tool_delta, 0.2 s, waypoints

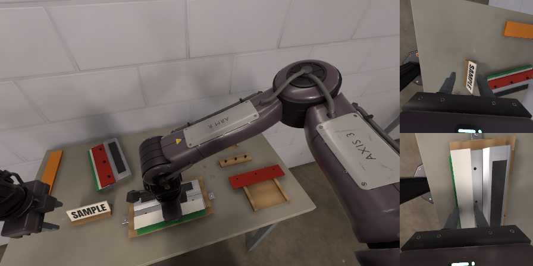R -80 566 210, 0 100 2, -28 -2 96, 35. L -395 504 172, -4 99 15, -28 -16 95, 50. Base. Camera 627, 0 72 70, 100 0 0

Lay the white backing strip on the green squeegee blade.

R499501505500501500490 L498500500500500500500 B500500500
